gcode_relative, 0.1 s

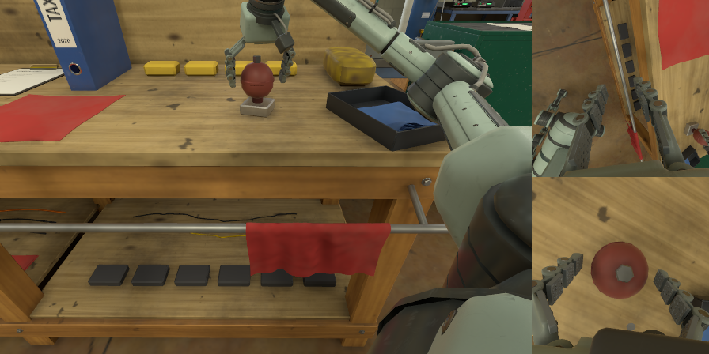R 597 -497 934, 37 -20 -91, -48 -88 0, 108. L 651 103 1047, 25 -24 -94, 66 -67 35, 44. Camera 130 -62 1107, 58 -58 -58, -70 -71 0

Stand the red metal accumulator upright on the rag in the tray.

T1 G91 G1 X0.0 Y-0.3 Z-0.6 A0.0 B0.1 C-0.1 S68.0
T2 G91 G1 X0.0 Y-0.1 Z0.0
